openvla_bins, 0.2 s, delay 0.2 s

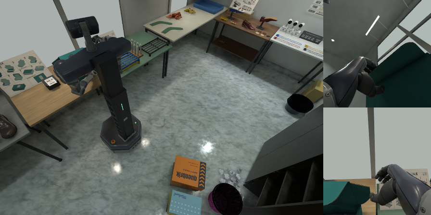R -734 -673 1588, -75 47 47, -42 -88 21, 45, tips 15 17 124, 21 77 125, 4 77 125, -13 77 121, -27 79 109. L -884 -497 1489, -87 -48 5, -13 33 94, 46, tips 15 -18 124, 21 -78 126, 4 -79 125, -12 -83 121, -27 -81 109. Base. Camera 1976, 5 -59 -80

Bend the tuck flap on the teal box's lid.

128 128 128 128 128 128 119 128 128 128 128 128 128 128 128 128 128 128 128 128 128 128 144 136 127 128 128 128 117 128 128 128 128 128 128 129 129 128 128 129 128 128 128 128 128 128 128
